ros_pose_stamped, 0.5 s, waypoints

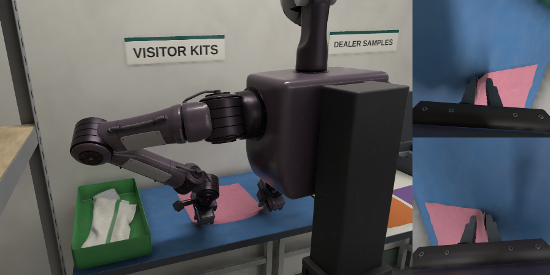R 332 -55 20, 54 -4 -84, -84 6 -54, 18. L 348 190 21, 54 -4 -84, 84 -6 54, 18. Base. Camera -578 525 628, 88 -36 -30, -38 -92 -3
right_pose: {position: {x: 0.3319, y: -0.0554, z: 0.0205}, orientation: {x: -0.654, y: 0.702, z: -0.207, w: 0.193}}
right_gripper: {position: 0.0178}
left_pose: {position: {x: 0.3479, y: 0.1899, z: 0.0205}, orientation: {x: 0.701, y: 0.655, z: 0.192, w: 0.205}}
left_gripper: {position: 0.0179}
base: {forward: 0.0000, left: 0.0000, turn_left: 0.000}

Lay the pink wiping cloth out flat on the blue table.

right_pose: {position: {x: 0.3171, y: -0.0545, z: 0.0303}, orientation: {x: -0.655, y: 0.704, z: -0.199, w: 0.187}}
right_gripper: {position: 0.0337}
left_pose: {position: {x: 0.3345, y: 0.1892, z: 0.0312}, orientation: {x: 0.703, y: 0.655, z: 0.189, w: 0.203}}
left_gripper: {position: 0.0342}
base: {forward: -0.0001, left: 0.0001, turn_left: 0.000}
